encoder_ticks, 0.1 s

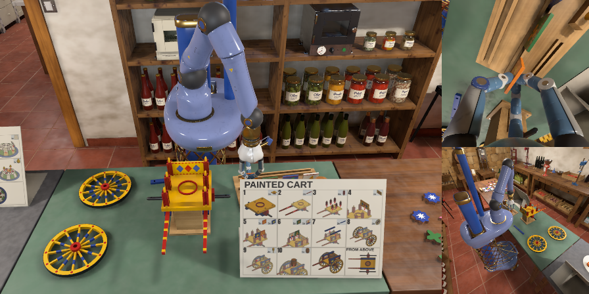R joints -22 34 17 131 -29 19 58, 332 204 90, 0 0 -100, 99 10 0, 2, tips 0 -12 146, 6 5 144, -5 4 145. Torso joints 595. Base. Camera 1284 90 937, -80 1 -60, 3 100 -2
1798,2429,2238,3537,1717,2263,2706,2,0,-12,146,6,5,144,-5,4,145,595,0,0,2048

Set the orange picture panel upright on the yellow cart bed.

1832,2423,2267,3535,1701,2286,2689,0,0,1,138,-8,-4,134,10,-6,134,596,0,0,2048
